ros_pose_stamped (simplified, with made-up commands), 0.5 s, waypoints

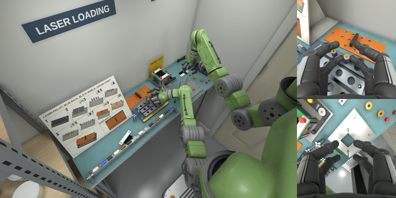R 594 -358 165, 4 -4 -100, -66 -75 0, 30, tips 19 -23 146, 18 23 146, -18 23 146, -18 -23 146. L 667 -57 54, 74 48 -47, 54 -84 -1, 30, tips 18 23 147, 18 -23 146, -18 -13 148, -18 15 148. Base. Camera 151 381 874, 48 -40 -78, -64 -77 0
right_pose: {position: {x: 0.5943, y: -0.3583, z: 0.1649}, orientation: {x: 0.935, y: -0.354, z: 0.026, w: 0.010}}
right_gripper: {position: 0.0302}
right_thumb: {thumb_x: 0.0186, thumb_y: -0.0232, thumb_z: 0.1464}
right_index: {index_x: 0.0184, index_y: 0.0229, index_z: 0.1465}
right_middle: {middle_x: -0.0184, middle_y: 0.0227, middle_z: 0.1463}
right_ring: {ring_x: -0.0184, ring_y: -0.0228, ring_z: 0.1465}
left_pose: {position: {x: 0.6667, y: -0.0572, z: 0.0541}, orientation: {x: -0.824, y: -0.239, z: -0.493, w: 0.148}}
left_gripper: {position: 0.0299}
left_thumb: {thumb_x: 0.0184, thumb_y: 0.0229, thumb_z: 0.1468}
left_index: {index_x: 0.0184, index_y: -0.0230, index_z: 0.1464}
left_middle: {middle_x: -0.0184, middle_y: -0.0133, middle_z: 0.1478}
left_ring: {ring_x: -0.0184, ring_y: 0.0149, ring_z: 0.1481}
base: {forward: 0.0000, left: 0.0000, turn_left: 0.000}

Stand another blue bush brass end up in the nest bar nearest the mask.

right_pose: {position: {x: 0.5945, y: -0.3582, z: 0.1648}, orientation: {x: 0.935, y: -0.354, z: 0.026, w: 0.010}}
right_gripper: {position: 0.0297}
right_thumb: {thumb_x: 0.0186, thumb_y: -0.0232, thumb_z: 0.1465}
right_index: {index_x: 0.0184, index_y: 0.0223, index_z: 0.1467}
right_middle: {middle_x: -0.0184, middle_y: 0.0225, middle_z: 0.1466}
right_ring: {ring_x: -0.0184, ring_y: -0.0229, ring_z: 0.1466}
left_pose: {position: {x: 0.6663, y: -0.0569, z: 0.0441}, orientation: {x: -0.824, y: -0.239, z: -0.493, w: 0.148}}
left_middle: {middle_x: -0.0184, middle_y: -0.0071, middle_z: 0.1459}
left_ring: {ring_x: -0.0184, ring_y: 0.0084, ring_z: 0.1461}
base: {forward: -0.0001, left: 0.0001, turn_left: 0.000}
